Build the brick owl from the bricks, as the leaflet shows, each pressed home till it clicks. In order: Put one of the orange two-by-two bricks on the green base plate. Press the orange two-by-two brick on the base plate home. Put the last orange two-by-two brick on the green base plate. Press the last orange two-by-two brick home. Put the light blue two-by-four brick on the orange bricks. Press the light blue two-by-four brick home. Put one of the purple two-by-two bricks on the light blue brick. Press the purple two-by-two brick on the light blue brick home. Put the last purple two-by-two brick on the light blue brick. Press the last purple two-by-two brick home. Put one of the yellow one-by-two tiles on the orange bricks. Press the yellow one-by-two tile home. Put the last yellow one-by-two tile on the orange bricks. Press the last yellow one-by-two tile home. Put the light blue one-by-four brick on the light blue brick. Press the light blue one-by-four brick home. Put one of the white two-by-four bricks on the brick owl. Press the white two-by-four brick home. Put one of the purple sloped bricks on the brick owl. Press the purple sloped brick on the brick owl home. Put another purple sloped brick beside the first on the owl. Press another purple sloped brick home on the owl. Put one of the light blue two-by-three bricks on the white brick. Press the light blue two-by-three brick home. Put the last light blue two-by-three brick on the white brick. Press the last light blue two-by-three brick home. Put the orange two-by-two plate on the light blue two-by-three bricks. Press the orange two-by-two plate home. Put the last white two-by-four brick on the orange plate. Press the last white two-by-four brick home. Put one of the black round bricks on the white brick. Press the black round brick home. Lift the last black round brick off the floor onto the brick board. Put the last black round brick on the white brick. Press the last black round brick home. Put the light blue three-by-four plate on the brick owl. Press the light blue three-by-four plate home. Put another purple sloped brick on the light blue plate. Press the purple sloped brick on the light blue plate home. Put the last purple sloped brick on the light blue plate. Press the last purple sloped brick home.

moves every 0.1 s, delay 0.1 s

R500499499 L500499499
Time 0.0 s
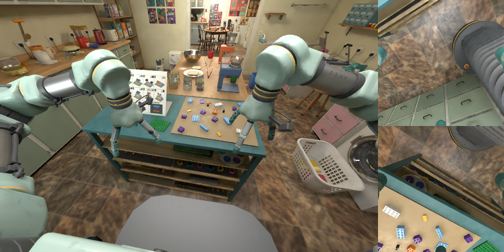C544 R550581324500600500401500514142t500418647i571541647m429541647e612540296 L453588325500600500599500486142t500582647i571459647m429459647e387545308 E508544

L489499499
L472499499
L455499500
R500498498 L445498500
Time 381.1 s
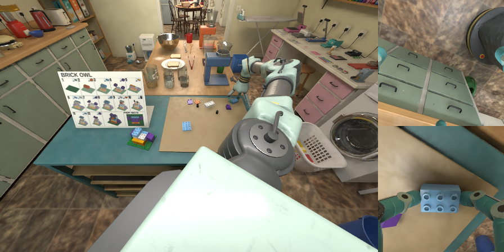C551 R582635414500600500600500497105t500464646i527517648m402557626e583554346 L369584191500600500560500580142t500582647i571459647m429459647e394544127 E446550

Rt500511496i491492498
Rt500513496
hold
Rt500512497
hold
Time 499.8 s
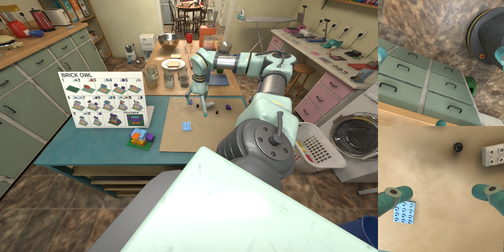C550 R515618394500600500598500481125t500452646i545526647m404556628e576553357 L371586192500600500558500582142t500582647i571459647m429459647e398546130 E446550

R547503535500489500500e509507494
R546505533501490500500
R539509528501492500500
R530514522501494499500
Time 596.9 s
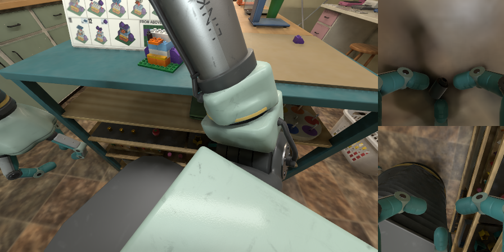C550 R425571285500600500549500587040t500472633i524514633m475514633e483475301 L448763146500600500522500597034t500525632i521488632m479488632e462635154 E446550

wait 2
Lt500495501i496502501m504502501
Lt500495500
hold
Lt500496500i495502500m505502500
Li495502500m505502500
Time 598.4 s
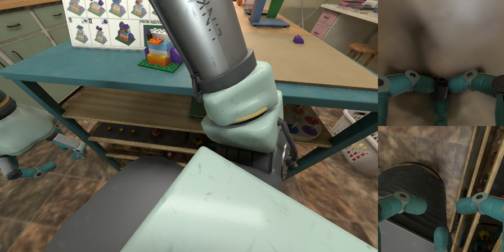C550 R425571285500600500549500587040t500472633i524514633m475514633e483475301 L448763146500600500522500597014t500517631i513492631m489493631e462636154 E446550

L500493500
L500490500t500497499i498503499m502501499
L501488500t500499499i499502500m500500501
L501486500
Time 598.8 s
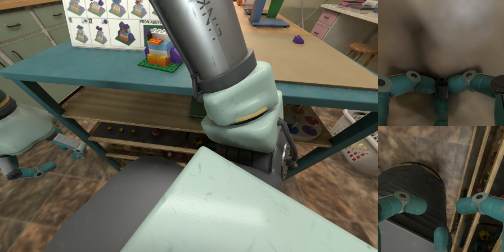C550 R425571285500600500549500587040t500472633i524514633m475514633e483475301 L449761146500600500522500597013t500516632i513493631m489494631e465634150 E446550

L500486499i499501500
L499486499t500499500i498501500m501500500
L499488499
hold
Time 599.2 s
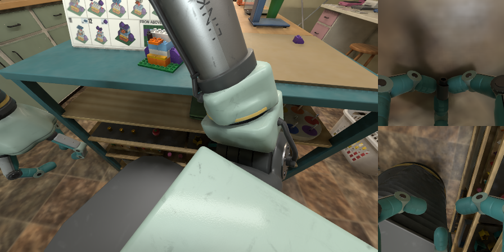C550 R425571285500600500549500587040t500472633i524514633m475514633e483475301 L448757146500600500522500597013t500516632i513493632m489494631e468631145 E446550

L500495501t500498500i498501499m501501499
hold
Lm502501499
hold
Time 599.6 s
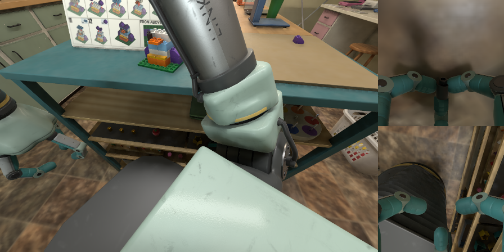C550 R425571285500600500549500587040t500472633i524514633m475514633e483475301 L448756146500600500522500597012t500515632i512493632m489494631e469630144 E446550

hold
Li497502498
hold
hold
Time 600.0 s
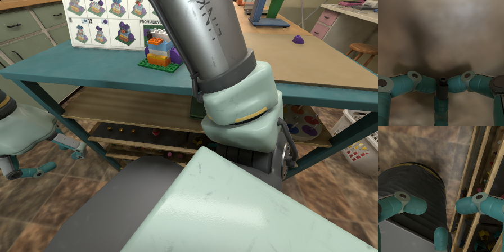C550 R425571285500600500549500587040t500472633i524514633m475514633e483475301 L448756146500600500522500597012t500515632i512493632m489494631e469630144 E446550

Li498501499
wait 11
Lm502502499
hold
hold
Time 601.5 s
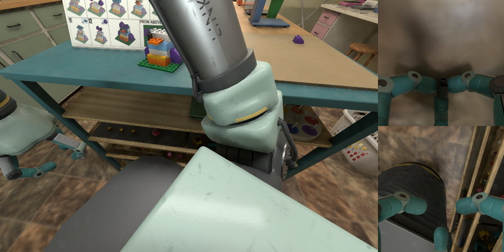C550 R425571285500600500549500587040t500472633i524514633m475514633e483475301 L448756146500600500522500597012t500515632i512493632m489495632e469630144 E446550

hold
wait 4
R501496500 L500497500
R501490500e500493500 L500490500e500492498
R501483500e500485500 L500483499e500484498
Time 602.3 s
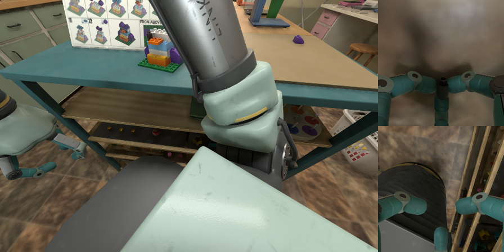C550 R425571285500600500549500587040t500472633i524514633m475514633e483475301 L448756146500600500522500597011t500515632i512493632m490495631e470630143 E446550

R501477500e499479500 L500477500e499478500
R501479500e499479500 L500479500t500499500e499479501
R501486500 L500485501i499501500
Lm501501499
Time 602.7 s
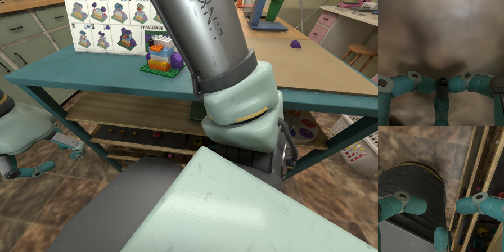C550 R425568282500600500549500587040t500472633i524514633m475514633e483472298 L449754142500600500522500598011t500515633i512493632m490495631e470627140 E446550

Lm501500499
hold
hold
hold
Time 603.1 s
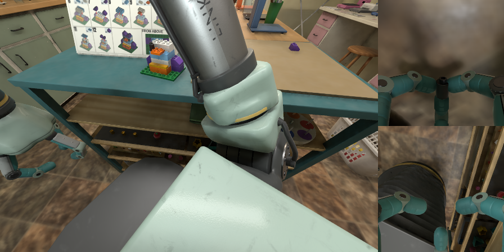C550 R427570284500600500549500587040t500472633i524514633m475514633e485474300 L451755145500600500522500598012t500515633i512493633m490495631e472629142 E446550

hold
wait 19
R501497500 L500497500i498501498e499498501
R501494500e499495500 L500494500e499495501
R501489500e499490500 L500489500e499490501
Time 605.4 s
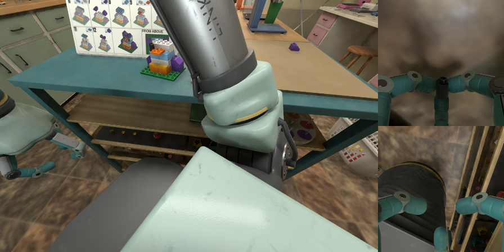C550 R427569284500600500549500587040t500472633i524514633m475514633e485474300 L451754145500600500522500598012t500515633i512493632m490495631e472629142 E446550

R502484501e499485501 L500485500e499485501
R502479501e499481501 L500480500e499481501
R502475501e500476500 L500475500e499476500
R501471500e500473500 L500470500e501472498
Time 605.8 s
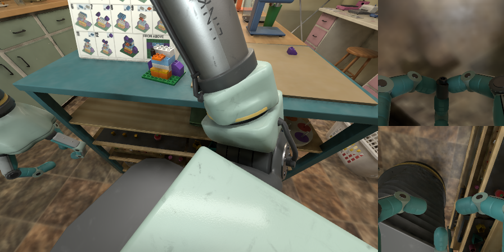C550 R426568284500600500549500587040t500472633i524514633m475514633e485473300 L449754145500600500523500597012t500515633i512493632m490495631e470628142 E446550

R501466500e501471500 L500465500e503468495
R501465500e501470500 L500464500e504467495
R501465500e501470500 L500465499e503468496
R501468500e500471500 L501468500e501470498
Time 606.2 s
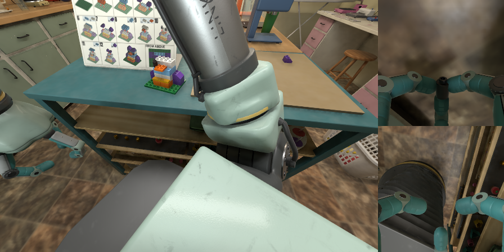C550 R427565285500600500549500587040t500472633i524514633m475514633e486470300 L450750145500600500522500597012t500515633i512493632m490495631e473624141 E446550

R501469500e499472500 L500470500e500471499
R501472500e499473500 L500472500e499472501
R501471500e499472500 L500471500e500472500
R501472500e499472500 L500472500e499472501
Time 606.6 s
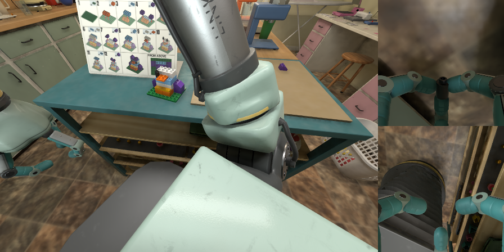C550 R426563286500600500549500587040t500472633i524514633m475514633e485469302 L450748147500600500522500598012t500515633i512493632m490495631e472623142 E446550

R501471500e499472500 L500470500e500471500
R501471500e499472500 L501471500e499472501
R502470500e499472500 L500469500i499502499e500471499
R502470500e499472500 L501470500e500471500
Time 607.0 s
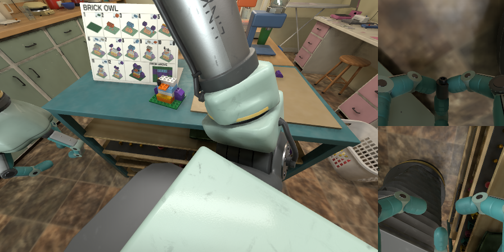C550 R425566283500600500550500587040t500472633i524514633m475514633e484472298 L447751144500600500523500597012t500515633i512493632m490495631e470626139 E446550

R502471500e499472500 L500470500e500472500
R501471501e499472500 L500471500e499472501
R501472501e499472500 L500472500e499473502
R501470501e499472500 L500470500e500472500
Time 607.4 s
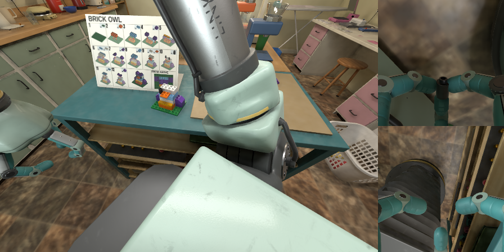C550 R427566285500600500549500587040t500472633i524514633m475514633e486471300 L450751146500600500523500597011t500515633i512493632m490495631e472625141 E446550

R501470500e499472500 L501471500e500472500
R502471500e499472500 L501471500e500472500
R502472500e499473500 L501472500e499473501
R502472500e499473501 L500472501e498473501
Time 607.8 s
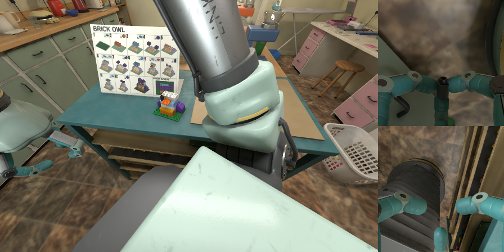C550 R424567282500600500549500587040t500472633i524514633m475514633e483472298 L448752143500600500522500598011t500515633i512493632m490495631e471626139 E446550

R501471500e499473501 L500471501e499472500
R501471500e499473500 L500471500t500499499i499501500e499472501
R501471500e499472500 L500471500e500472500
R501471500e499472500 L501470500e500472500
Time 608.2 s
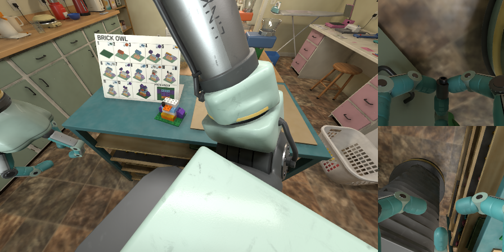C550 R429566287500600500549500587040t500472633i524514633m475514633e488472303 L453751147500600500522500598012t500515632i513493633m490495631e475626143 E446550

R502471500e499472500 L501470500e500472500
R502471500e499472500 L501471500t500499499i498501499e499472501
R502470500e499472500 L500470500e499472500
R501470501e499472500 L500470500e499472500
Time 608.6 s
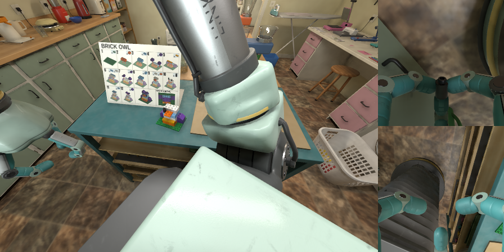C550 R425566284500600500550500587040t500472633i524514633m475514633e484472299 L447751144500600500523500597010t500515632i511493632m490495631e469626140 E446550

R501470501e499472500 L500470500t500499500m501500500e500471500
R501470501e499472500 L501470500i499501499e500472500
R502470500e499472500 L501470500e500472500
R502470500e499472500 L501470500t500499500e500471500
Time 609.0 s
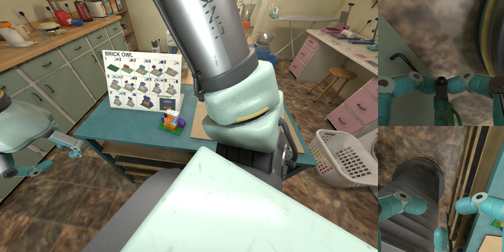C550 R421566280500600500550500587040t500472633i524514633m475514633e480472295 L443751141500600500523500597009t500514632i511494632m491495631e466626136 E446550

R502472500e499472500 L501472500e498472502
R502475500e497473500 L500475500e496474505
R502479500e496476500 L500479501e494478507
R501484500e496481500 L500484501e496483506
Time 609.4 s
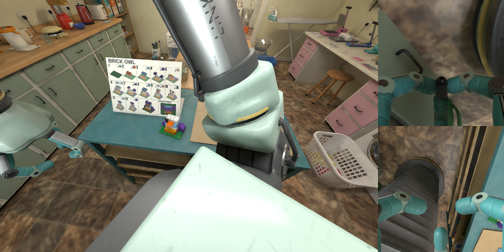C550 R427567286500600500549500587040t500472633i524514633m475514633e485472301 L450753146500600500522500597009t500514632i511494632m491495631e471627143 E446550

R501489501 L501489500
Li499501500
R502496500
Lt500499499
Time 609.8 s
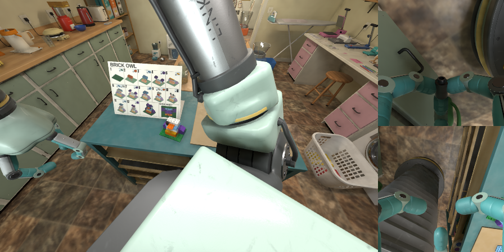C550 R427569285500600500550500587040t500472633i524514633m475514633e485473300 L449754146500600500523500597009t500514632i511494632m491495631e471628143 E446550

Li498501499m501501500
hold
hold
Lt500499500m501500500
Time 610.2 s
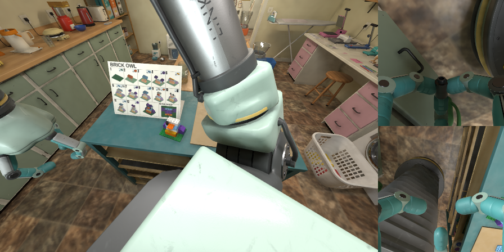C550 R427569285500600500549500587040t500472633i524514633m475514633e485473300 L449754146500600500523500597008t500514632i510494632m491495631e471628143 E446550

hold
hold
hold
B500500498
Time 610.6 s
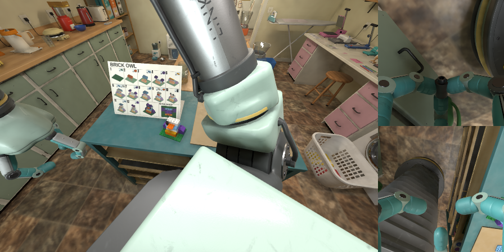C550 R427569285500600500549500587040t500472633i524514633m475514633e485473300 L449754145500600500523500597008t500514632i510494632m491495632e471628142 E446550

B500498492
B499496483
B498494472
B497492461
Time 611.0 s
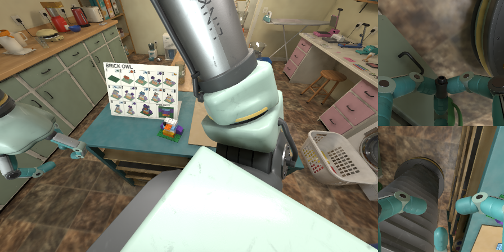C550 R429569287500600500551500586040t500472633i524514633m475514633e488473302 L448754147500600500525500597008t500514632i510494632m491495632e470628144 E446550

B497489451
B496487443
R502499501 Li500501500m501501499 B496486435
B495485429
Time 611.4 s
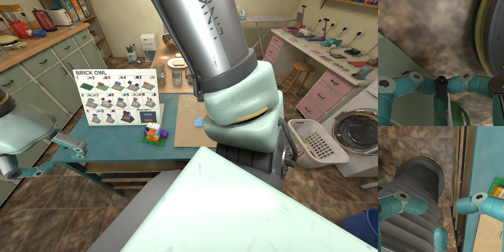C551 R435572289500600500553500585040t500472633i524514633m475514633e494476303 L452757149500600500526500596008t500514632i510494632m491495632e473631145 E446550

B495484424
B494483420
Lt500498499i499501499 B494482417
B494482417
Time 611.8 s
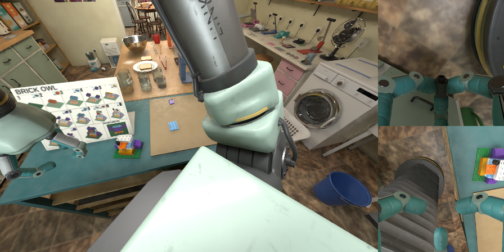C550 R432571291500600500554500584040t500472633i524514633m475514633e492475303 L447756150500600500528500596008t500513632i511494632m491495631e469630146 E446550

B495482418
Lm501500500 B495483420
B495484423
Li498502499 B495485429
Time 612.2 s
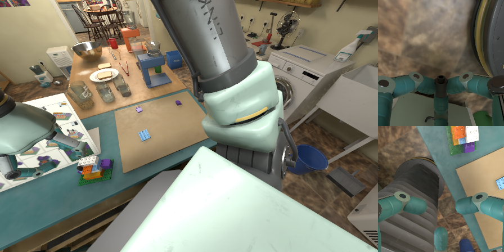C550 R431567291500600500554500584040t500472633i524514633m475514633e490472303 L446752151500600500528500596008t500513632i511494632m492495631e468626146 E446550

B495486435
B496487443
B497489451
B498491461
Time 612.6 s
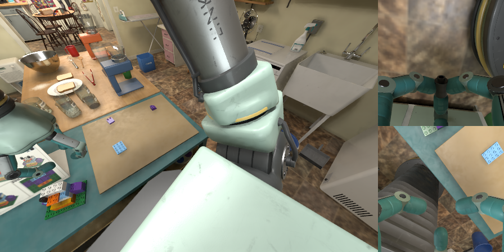C549 R430571289500600500552500585040t500472633i524514633m475514633e488475302 L448756149500600500526500597008t500513632i511494632m492495631e469630145 E446550

B498494471
B499496482
B499499492
hold
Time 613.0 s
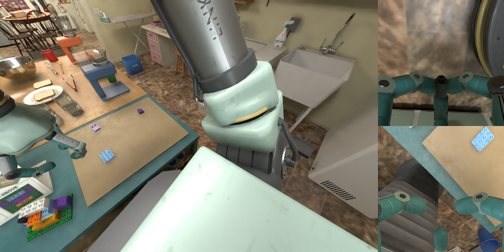C550 R426566287500600500549500587040t500472633i524514633m475514633e484471302 L449751147500600500523500597008t500513632i511494632m492495631e470626144 E446550

hold
hold
hold
hold
